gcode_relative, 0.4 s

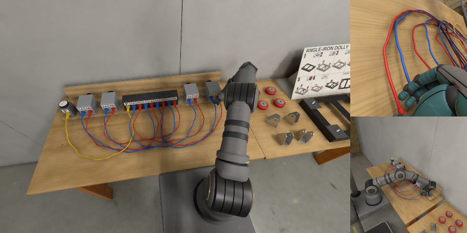R 526 -184 907, 29 -7 -95, -38 91 -18, 18, tips 12 24 104, 20 55 106, 6 55 106. Base. Head -9 55. Camera 12 147 1554, 57 -9 -82, -15 -99 0

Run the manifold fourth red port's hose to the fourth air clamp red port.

G91 G1 X-2.3 Y-1.7 Z-2.2 A0.0 B0.0 C0.0 S5.9
M100 (thumb) -0.2 4.9 0.0
M100 (index) 0.0 -7.5 -0.4
M100 (middle) 0.0 -7.9 -0.4
M100 (base) -0.3 0.0 0.0
